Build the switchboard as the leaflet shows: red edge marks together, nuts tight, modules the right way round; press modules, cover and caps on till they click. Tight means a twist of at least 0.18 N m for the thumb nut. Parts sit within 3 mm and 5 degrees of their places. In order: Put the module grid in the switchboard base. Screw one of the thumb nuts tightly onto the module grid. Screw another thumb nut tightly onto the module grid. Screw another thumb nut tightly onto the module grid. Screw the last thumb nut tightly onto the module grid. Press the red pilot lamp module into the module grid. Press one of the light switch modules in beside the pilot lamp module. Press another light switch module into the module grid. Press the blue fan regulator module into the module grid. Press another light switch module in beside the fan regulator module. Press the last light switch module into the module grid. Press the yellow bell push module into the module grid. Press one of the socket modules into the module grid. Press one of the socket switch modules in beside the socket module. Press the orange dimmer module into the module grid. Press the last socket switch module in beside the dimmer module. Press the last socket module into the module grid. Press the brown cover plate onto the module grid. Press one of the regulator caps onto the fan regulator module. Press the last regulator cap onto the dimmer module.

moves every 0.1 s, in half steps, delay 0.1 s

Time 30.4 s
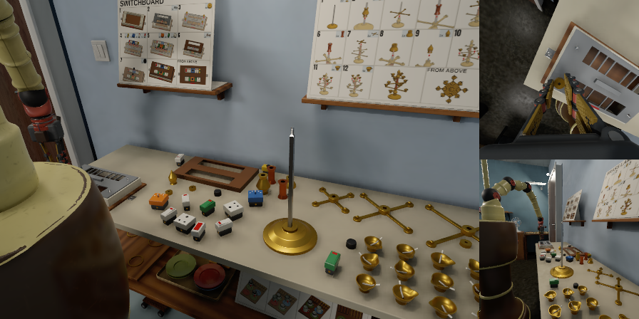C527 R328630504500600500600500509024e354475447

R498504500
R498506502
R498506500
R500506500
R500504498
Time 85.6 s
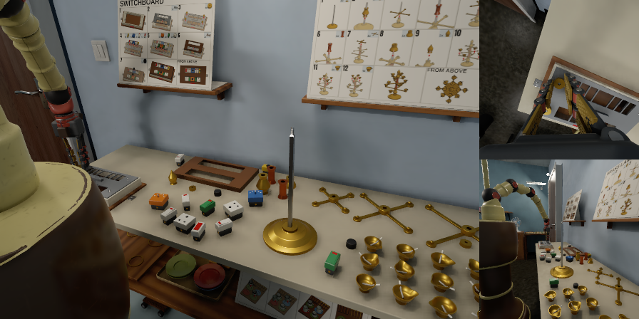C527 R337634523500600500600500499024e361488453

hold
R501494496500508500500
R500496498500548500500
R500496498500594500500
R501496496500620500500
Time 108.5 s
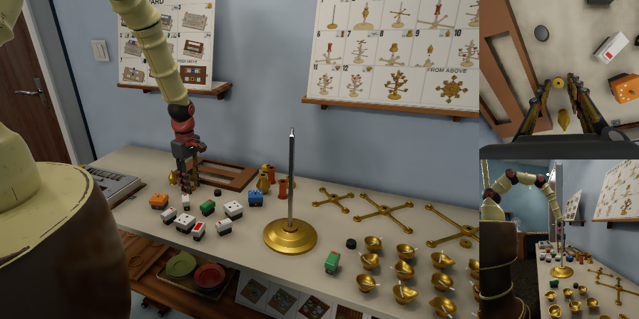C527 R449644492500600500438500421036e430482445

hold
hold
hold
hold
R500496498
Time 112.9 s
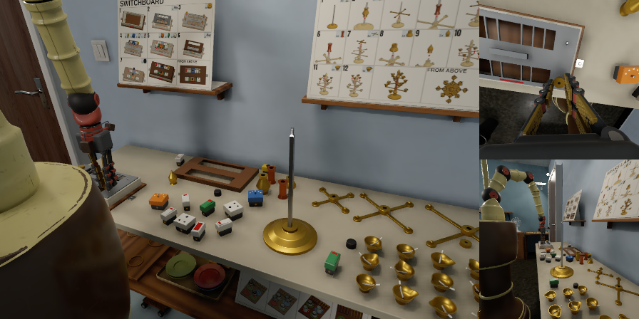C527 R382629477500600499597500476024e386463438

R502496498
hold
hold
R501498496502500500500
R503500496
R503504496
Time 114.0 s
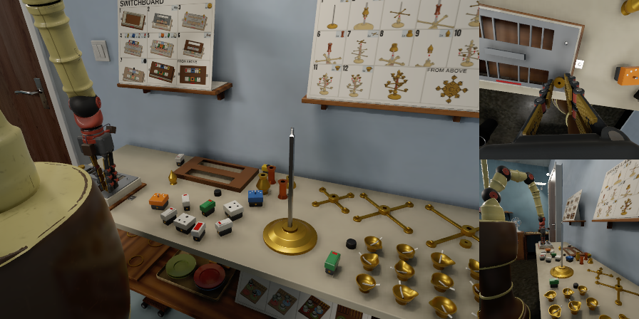C527 R382632477500600500597500476024e386464439

hold
hold
hold
R502498498
R502502498500510500500
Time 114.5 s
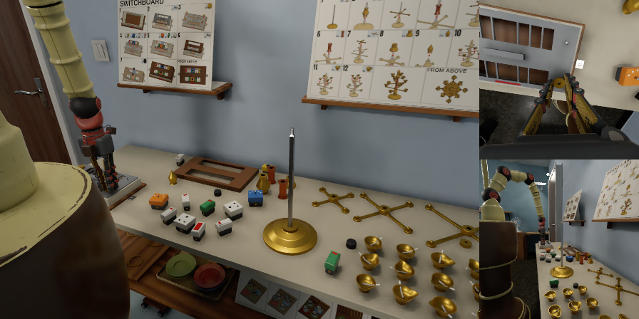C527 R382633477500600500597500476024e386465440

R502502500500550500500
R502500500500594500500
R502500500502620500500
R502498500500626500500
R502498500500628500500
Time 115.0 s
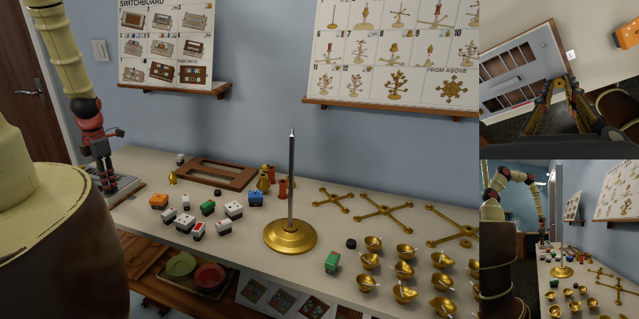C527 R382633477500600501561501421024e386466440

R502498500500628500500
R502498500500626498500
R502498502500626500500
R502498502500626500500
R504498503502628500500
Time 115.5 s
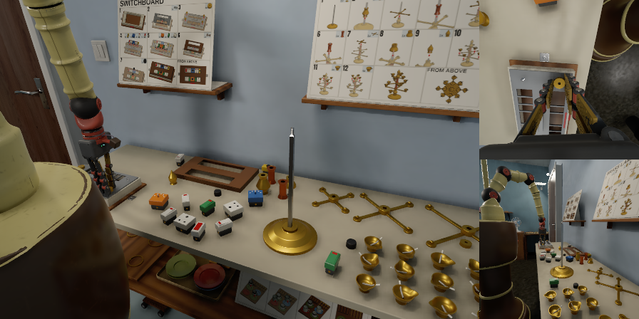C527 R383633477500600500456500410024e386466440

R504498503502626500500
R504498501502626500500
R504498501500626500500
R502498500500628500500
R502498500500628498500
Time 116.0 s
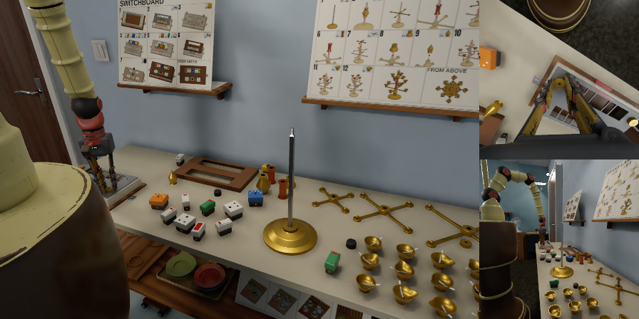C527 R383633477500600499400500500024e386466440

R502498500502628498500
R504498501502626498500
R504498499502626500500
R504498499502626500500
R504498499502628498500
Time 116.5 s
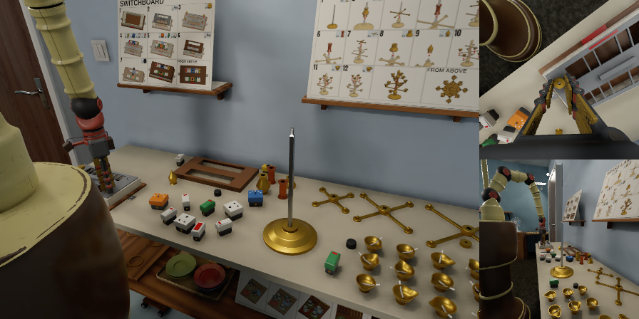C527 R383633477499600499456500590024e387466440

R502498498500628498500
R502498498500628500500
R502498498500626500500
R502498498500618498500
R502498498500578498500
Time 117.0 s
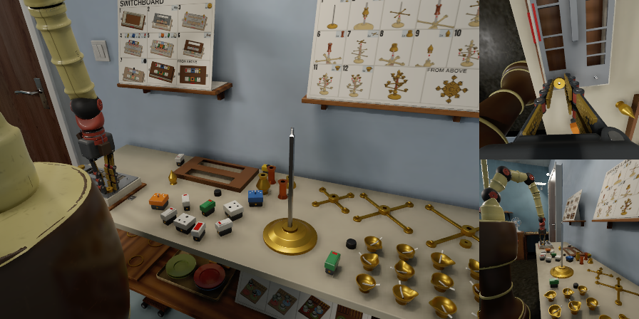C527 R382633477499600500561501579024e387466440

hold
hold
hold
R502498498502500500514
R502498498502500500510
hold
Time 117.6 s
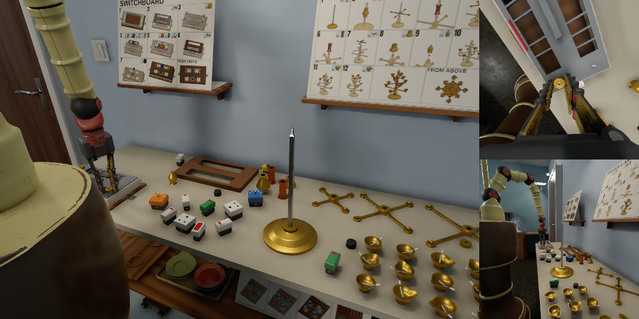C527 R382633477499600500578501562024e386466440

hold
hold
hold
hold
hold
hold
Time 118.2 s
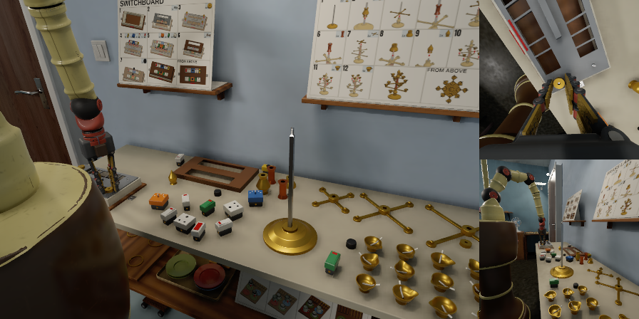C527 R383633477499600500578500562033e387466440

hold
R501496496500474500500
R502496498500428500500
R502496498500392498500
R500496498500378498500
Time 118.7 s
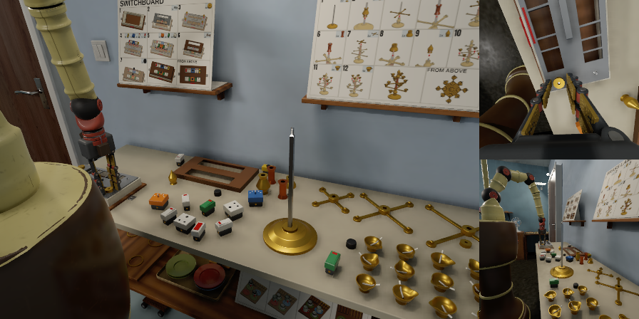C527 R383633477499600500554500584034e387466440

R501496496500374500500
R500496498500374500500
R502496498500374500500
R500498498500374500500
R500498498500374500500
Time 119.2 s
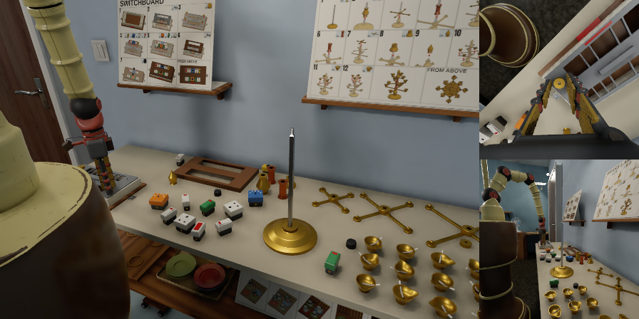C527 R383633477500600500448500586034e386466440

R500498498500374500500
R500496498500374500500
R500496498500374500500
R502496498500374500500
R502496498500374500500
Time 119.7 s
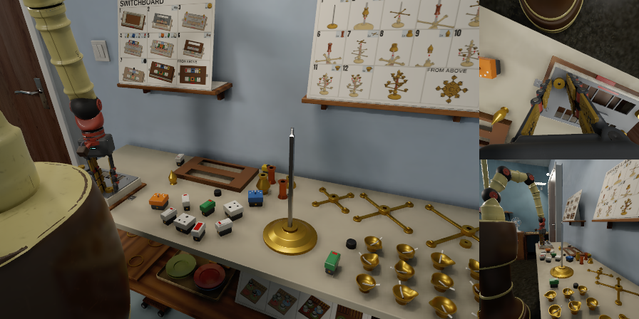C527 R383633477500600500400500490034e386466440

R501496496500374500500
R500496498500374500500
R500496498502374500500
R502496498502374500500
R503496496500374500500
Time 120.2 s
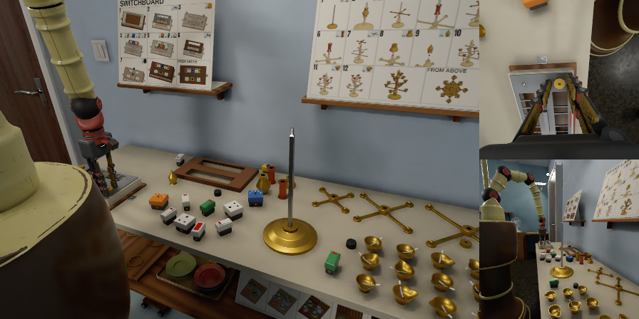C527 R383633477500600500476500403034e386466440

R500496498500374500500
R500496498500374500500
R500496498502374500500
R500496498502376500500
R501496496500376500500
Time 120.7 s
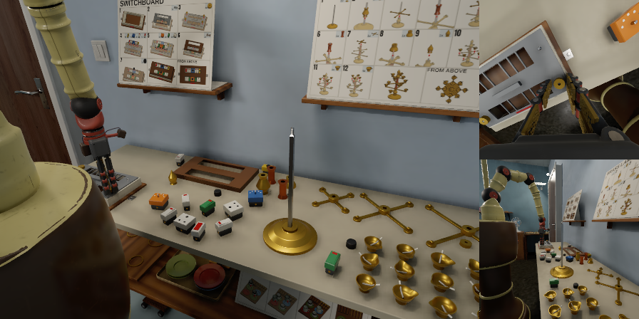C527 R383633478500600500569501428034e386466440

R501496496500404498481
R500498498500450500500
hold
R502496498
hold
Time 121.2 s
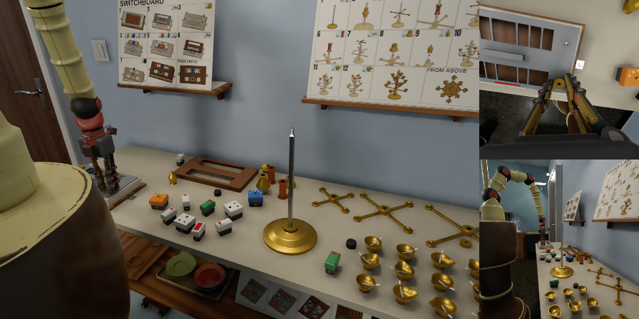C527 R382633477500600500597500475025e386466439

hold
hold
hold
R503496496500526500500
R503496496500572500500
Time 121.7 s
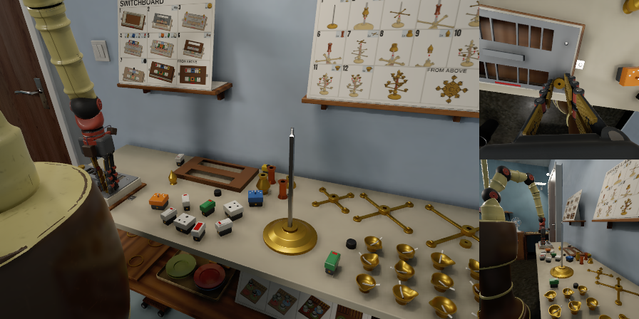C527 R382633477500600500597500474024e386466439

R502496498500610500500
R502496498500624500500
R502496498500626500500
R502496498500626500500
R502496498500628500500
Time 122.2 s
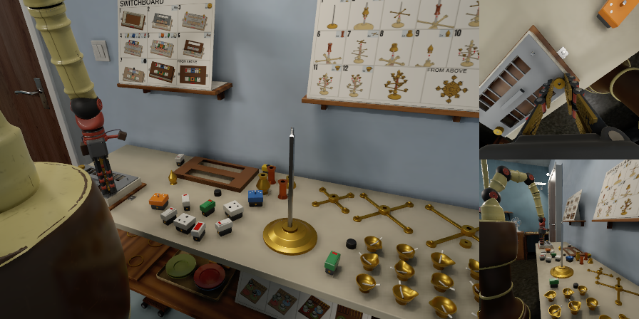C527 R383633477500600500532500405024e386466440

R502496498500628500500
R502496498500626500500
R502496498500626500500
R502496500500626500500
R502496500500626500500
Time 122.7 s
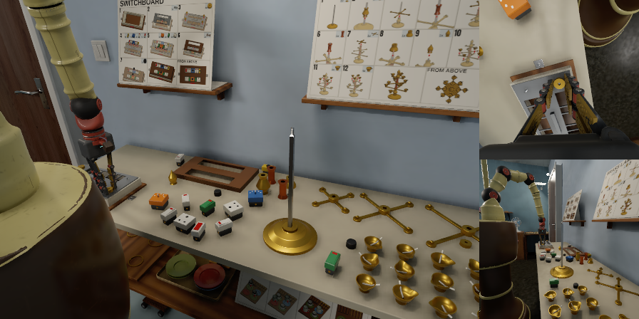C527 R383633477500600500428500430024e386466440

R502496500500626500500
R502496500500626500500
R502496500500626500500
R502496500500626500500
R502496500502626500500
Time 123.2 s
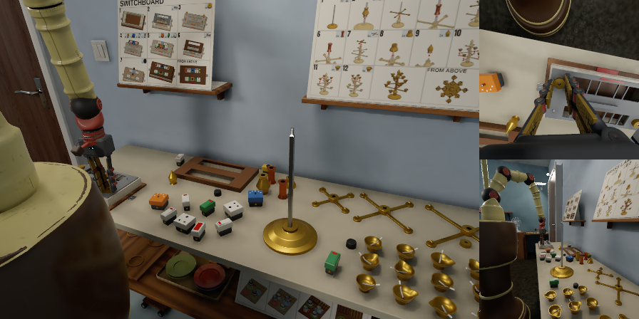C527 R383633477500600499406500534024e386466440

R502496500502626500500
R502496500500626498500
R502496500500626500500
R504496501502626500500
R504496501502628500500
